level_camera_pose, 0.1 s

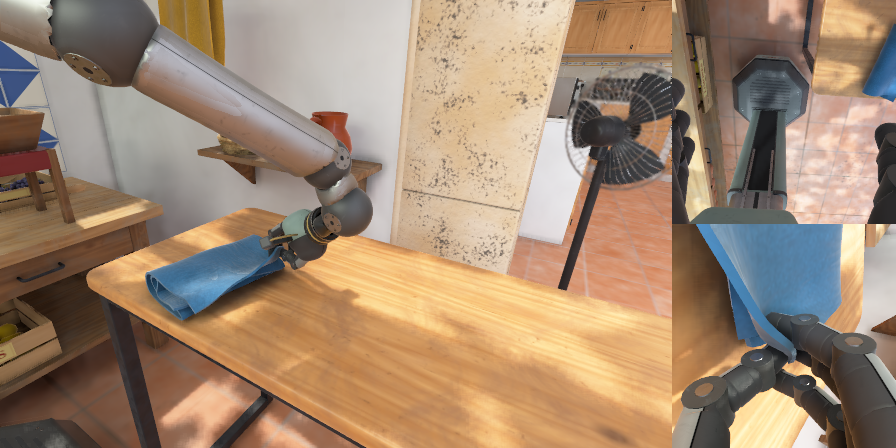R -99 331 641, -52 60 61, -39 -80 45, 0, tips 0 -5 145, 23 -4 144, 0 10 149, -23 -5 143. L -503 -153 847, 0 100 0, 85 0 -52, 126, tips 0 76 145, 23 -74 147, 0 -74 147, -23 -74 147. Camera 1154, 1 39 92, 100 -2 0
R475583410448560561461420545000t500500500i500500500m500500500r500500500 L374462462500600500585500448126t500500500i500500500m500500500r500500500

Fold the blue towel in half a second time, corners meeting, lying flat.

R476586410448556565465417543000t500513493i500499499m500487495
